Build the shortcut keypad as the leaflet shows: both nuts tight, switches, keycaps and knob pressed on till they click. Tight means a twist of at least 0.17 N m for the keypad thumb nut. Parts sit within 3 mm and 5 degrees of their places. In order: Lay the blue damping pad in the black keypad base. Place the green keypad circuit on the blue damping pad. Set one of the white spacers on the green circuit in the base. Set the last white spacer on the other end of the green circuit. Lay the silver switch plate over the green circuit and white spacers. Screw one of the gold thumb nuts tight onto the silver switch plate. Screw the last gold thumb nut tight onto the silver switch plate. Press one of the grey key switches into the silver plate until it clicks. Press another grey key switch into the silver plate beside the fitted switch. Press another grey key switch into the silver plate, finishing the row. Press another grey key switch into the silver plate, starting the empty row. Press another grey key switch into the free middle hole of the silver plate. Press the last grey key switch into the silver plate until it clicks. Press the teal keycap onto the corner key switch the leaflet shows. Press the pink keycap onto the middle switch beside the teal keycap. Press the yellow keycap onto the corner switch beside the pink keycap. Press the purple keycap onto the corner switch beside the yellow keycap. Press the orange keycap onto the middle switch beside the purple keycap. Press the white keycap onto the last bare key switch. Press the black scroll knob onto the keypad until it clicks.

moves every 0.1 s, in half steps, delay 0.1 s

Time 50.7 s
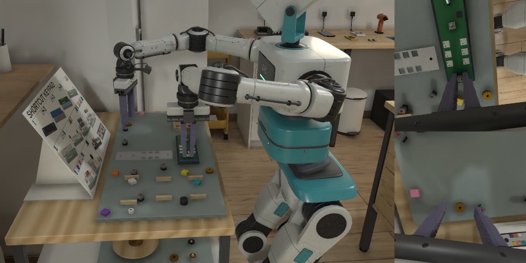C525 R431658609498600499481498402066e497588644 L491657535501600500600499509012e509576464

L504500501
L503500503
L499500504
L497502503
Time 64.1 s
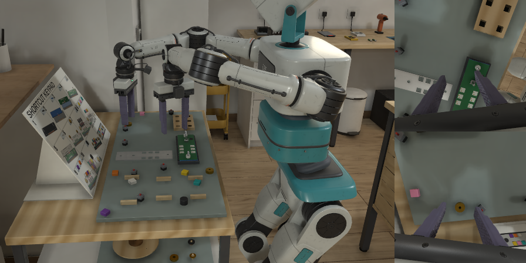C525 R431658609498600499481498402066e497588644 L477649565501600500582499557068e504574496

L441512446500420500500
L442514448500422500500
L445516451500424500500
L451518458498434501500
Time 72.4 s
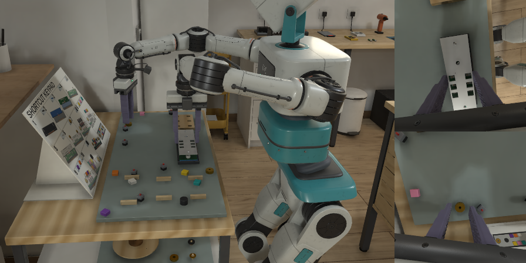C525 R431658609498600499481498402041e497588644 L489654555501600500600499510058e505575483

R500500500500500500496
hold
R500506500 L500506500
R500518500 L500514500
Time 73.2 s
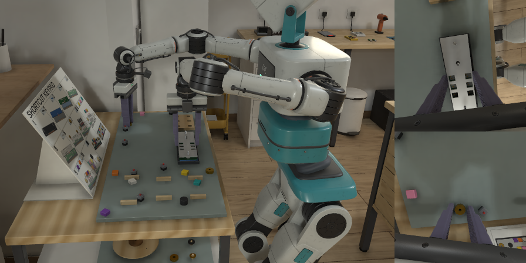C525 R431662609499600499481498402032e497591643 L490656555501600500600499510058e504576483

L498504501
L496504499
hold
L499504496
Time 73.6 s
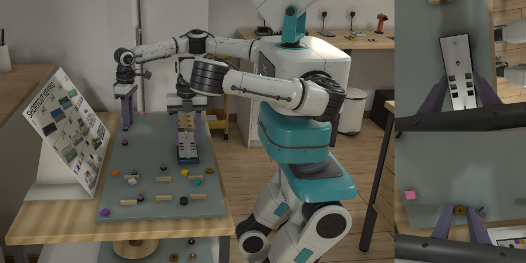C525 R431663609498600499481498402032e497591644 L490656555501600500600499510058e504576483

R500502500 L501504497
L504504499
hold
L501504504
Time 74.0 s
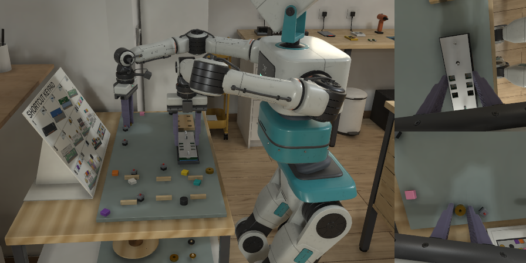C525 R431663609498600499481498402032e497591644 L490656555501600500600499510058e504576483

L499504503
L496504501
L496504499
L495504498
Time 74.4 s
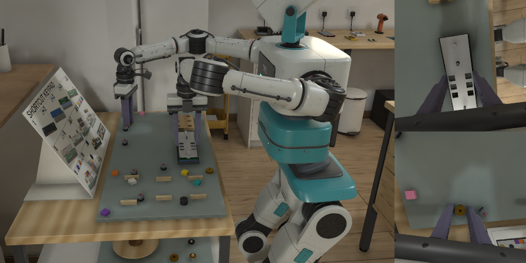C525 R431663609498600499481498402032e497591644 L490656555501600500600499510058e504576483

L497504497
L499502498
hold
L500502500
hold
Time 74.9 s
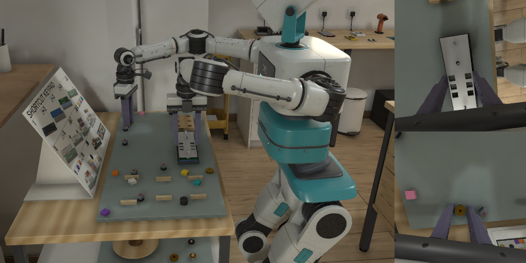C525 R431663609498600499481498402032e497591644 L489656555501600500600499510058e504576483

hold
R500502500499500498495 L500502500500500500514
L500502500500500500508
R500502500500500500500
hold
R498502501500500500495
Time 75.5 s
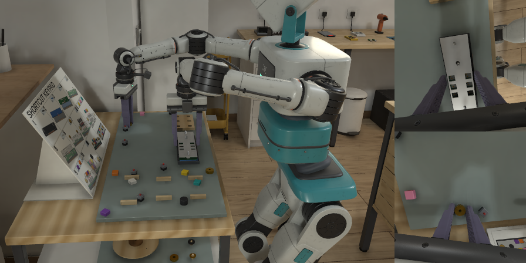C525 R431663609499600498480498402027e497591643 L490656555501600500600499510066e504576483

hold
R500502500500500500495
hold
R500500500500500500495 L500496500
R498496501 L500488500
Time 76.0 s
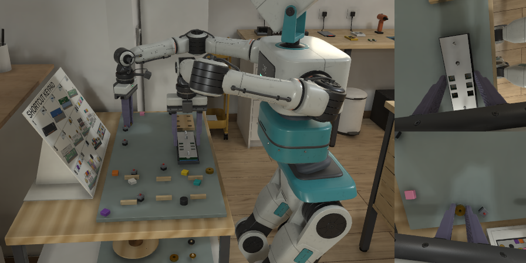C525 R431663609499600498481498402023e497591644 L490656555501600500600499510066e504576483

R498488501 L500476500
R500480500 L500464500
R511478494500494500500 L504464492500492500500
R526476485500484500500 L510474480500478500500
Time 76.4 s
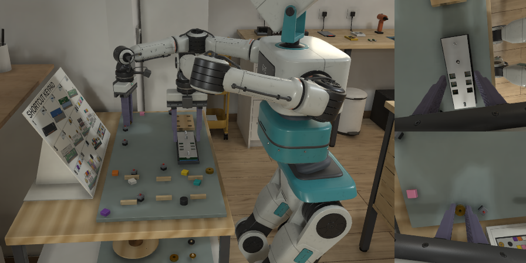C525 R431661609499600498480498402023e497590644 L490653555501600500600499510066e505574483

R549476470500468500500 L520486461500458500500
R574480456500454500500 L532492440500436500500e523472443
R590482448499446498500 L538498427500424500500e530470433
R595480444499440498500 L542502424499420498500e533476431
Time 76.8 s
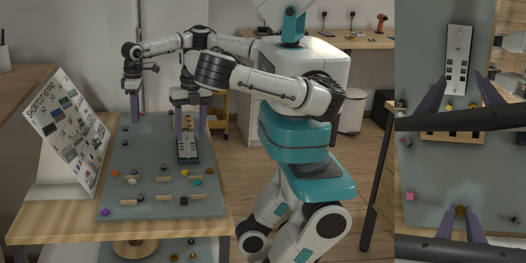C525 R441656603498600498504498400023e500587649 L494647547500600500592500540066e508569474

R596482441499440498500 L542504424499418498500
R597484443499440498500 L542504424499418498500
R597484443501440497500e501484497 L537508430499424498500
R597484443501440497500e496482489 L530514441499436498500
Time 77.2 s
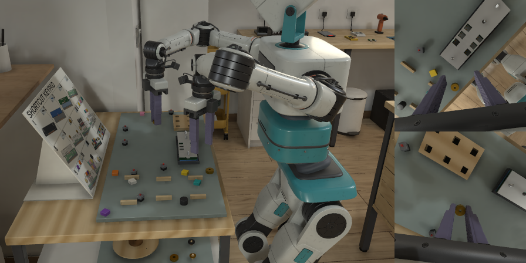C525 R462652590499600498547498412023e503585654 L503648530500600501551499586066e517565458

R591488445499444498500e493490486 L522522459497454499500
R581496453499450498500e492492482 L512534479497476499500
R562504464499462498500e491496480 L504538492500492500500
R537510479499478498500e493504486 L501534496500498500500
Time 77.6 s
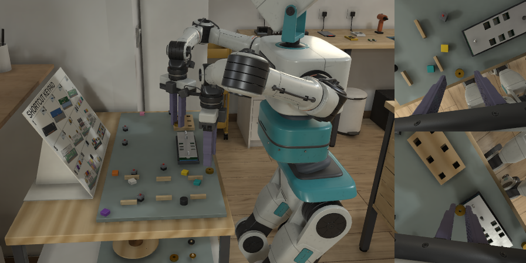C525 R481649578500600498580499439023e501581651 L508653521501600501517499599066e522565450

R518510490499488498500 L500522500
R505506496499496498500
hold
hold
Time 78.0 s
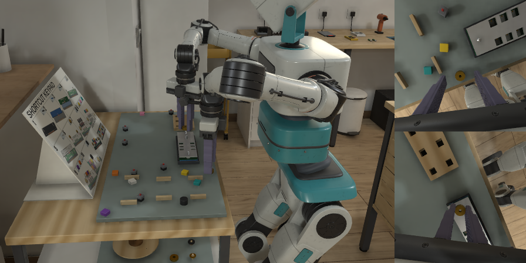C525 R486651575501600498586498449023e500582649 L508658521501600501516499599066e520568450

hold
R500504500
R500506500
R500506500
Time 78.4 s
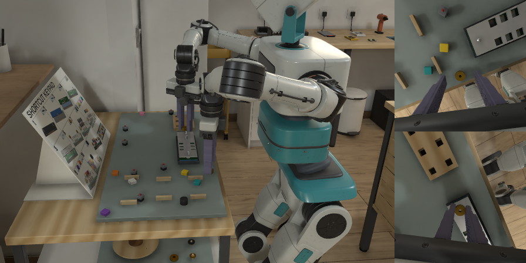C525 R486652575502600498586498449023e500582649 L508658521501600501516499599066e520568450

R499504498
R502502499
R502502499
R501502502
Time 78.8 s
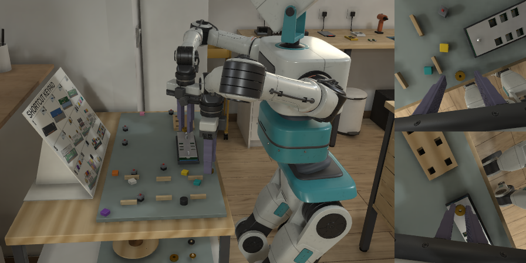C525 R487652575501600498586498449023e500583648 L508658521501600501516499599066e520568450

R499502503
R497502503
R496502501
R499502498
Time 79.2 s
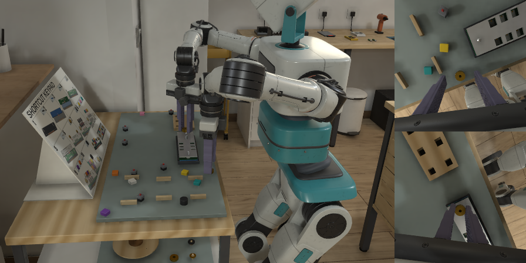C525 R486653575502600498586498449023e500583649 L508658521501600501516499599066e520568450

R499502496
R499504498
R500504500
R500504500
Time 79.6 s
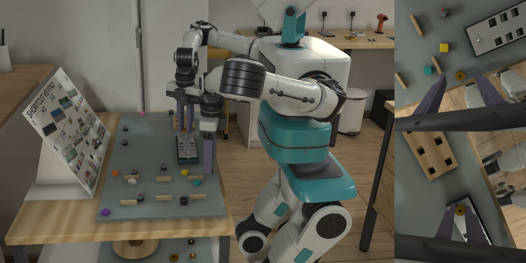C525 R486653575502600498586498449023e500583648 L508658521501600501516499599066e520568450

hold
hold
R500500500500500500504
R500500500500502500500
R500502500500510500500
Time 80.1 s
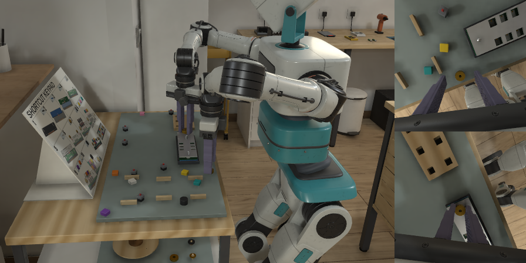C525 R486654575501600498586498448022e500584649 L508658521501600501516499599066e520568450

R500506500500526500500
R500504500500562500500
R500504500500598500500
R500504500500614500500e501488497
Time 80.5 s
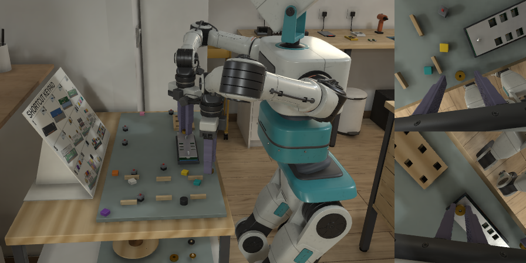C525 R487654575501600498563498422022e500584649 L508658521501600501516499599066e520568450

R500504500500618500500
R500504500500618500500
R500504500500618500500
R500504500500618500500
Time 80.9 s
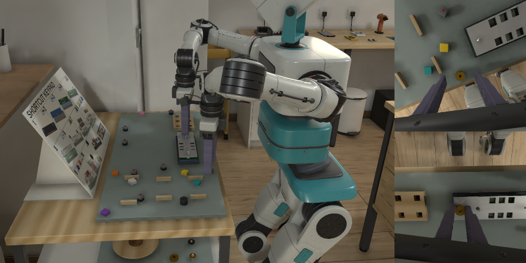C525 R487654576499600498479498402022e500582648 L508658521501600501516499599066e520568450

R500504500500618500500e501486497
R500504500500618500500
R500504500500620500500 L500502500
R500504500500620500500
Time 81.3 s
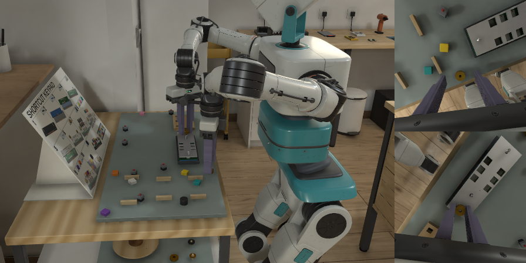C525 R488654575498600500410498456022e501580648 L508658521501600501516499599066e520568450

R500502500500618500500e502488499
R500502500500618500500
R500502500500618500500
R500502500500616500500
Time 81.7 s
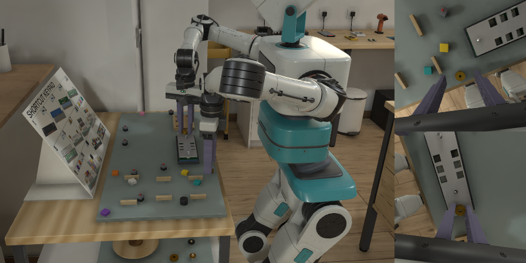C525 R489654574499600502410498544022e501578648 L508658521501600501516499599066e520568450

R500502500500616500500e502484495
R500502500500618500500
R500502500500618500500
R500502500500618500500
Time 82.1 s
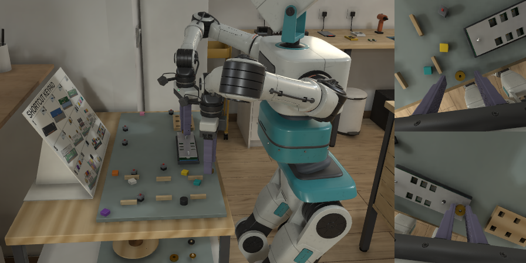C525 R488654574501600502478498598022e501575647 L508658521501600501516499599066e520568450

R500502500500618500500e502484495
R500502500500616500500
R500502500500616500500
R500502500500618500500
